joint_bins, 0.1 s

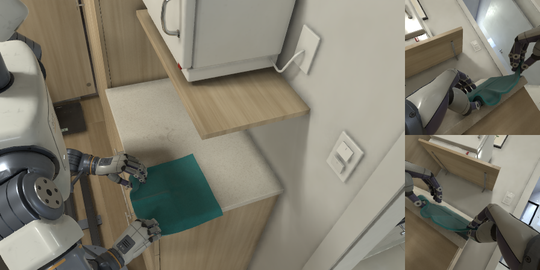R joints 30 51 -118 117 -87 -77 127, 302 -100 855, 66 42 -63, 60 21 77, 0, tips 14 39 126, 21 51 126, 4 51 126, -12 47 122, -27 49 109. L joints -45 10 -17 116 -23 18 23, 307 57 858, 66 -41 -63, -60 21 -77, 30, tips 15 -25 125, 21 -69 125, 4 -69 125, -13 -70 122, -28 -71 109. Torso joints 773. Base. Camera 196 -584 1778, 31 61 -73, 93 -37 8

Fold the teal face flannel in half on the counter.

128 128 128 128 128 128 128 0 128 128 128 128 128 128 128 128 128 128 128 128 128 128 128 127 130 130 128 129 129 130 79 128 128 128 128 128 128 128 128 128 128 128 128 128 128 128 128 128 128 128
